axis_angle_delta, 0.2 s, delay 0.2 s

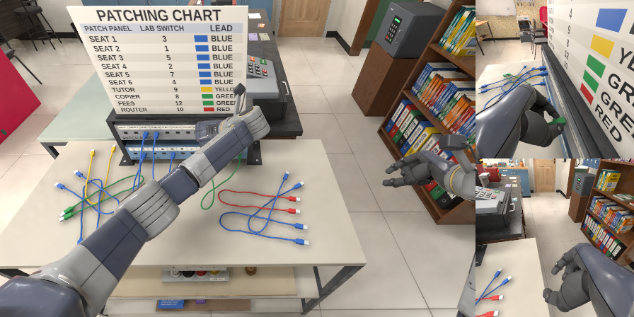R 459 -372 1058, 28 45 -85, 85 -53 0, 15, tips 15 25 124, 15 68 125, 6 43 74, -10 40 66, -22 39 59. L 683 92 998, 61 9 -79, 6 -100 -6, 0, tips 16 -38 124, 16 -60 126, 7 -45 63, -10 -43 56, -22 -42 51. Base. Head 0 47. Camera 112 -2 1494, 68 0 -73, 0 -100 0

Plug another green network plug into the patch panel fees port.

right position: 0.0 0.0 0.0; rotation: -0.92 -0.37 -0.09 0.1; thumb: 0.0 0.0 0.0; index: 0.0 -0.1 0.0; middle: 0.0 0.0 0.0; ring: 0.0 0.0 0.0; little: 0.0 0.0 0.0
left position: -0.3 0.1 0.0; rotation: 0.05 0.06 -1.00 2.1; thumb: 0.6 -2.7 -1.2; index: 0.7 3.3 -1.7; middle: 0.0 0.0 0.0; ring: 0.0 0.1 0.0; little: 0.0 0.0 0.0
base: 0.0 0.0 0.0
head: -0.2 -0.1
